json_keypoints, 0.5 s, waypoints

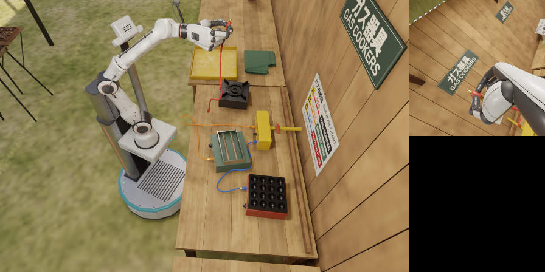R 493 291 1602, 59 81 -3, 81 -59 0, 1, tips 26 51 154, 26 82 156, 9 64 89, -14 61 79, -32 60 72. Base. Camera 913 -706 2212, -30 52 -80, 88 47 -2
{"arm": {"points": [422.6, 193.7, 1605.7, 484.6, 297.0, 1601.7, 501.5, 284.7, 1601.7], "thumb": [25.6, 50.8, 154.0], "index": [25.7, 81.7, 155.8], "middle": [9.4, 64.4, 89.2], "ring": [-14.3, 61.4, 79.2], "little": [-31.6, 59.8, 71.8]}, "base": [0.0, 0.0, 0.000]}

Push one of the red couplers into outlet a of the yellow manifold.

{"arm": {"points": [424.3, 192.4, 1605.4, 486.7, 295.3, 1601.3, 502.9, 283.5, 1601.2], "thumb": [28.5, 66.8, 146.9], "index": [28.9, 65.7, 146.9], "middle": [9.5, 63.7, 88.8], "ring": [-14.5, 61.8, 78.9], "little": [-31.0, 59.8, 71.8]}, "base": [-0.1, 0.2, 0.000]}
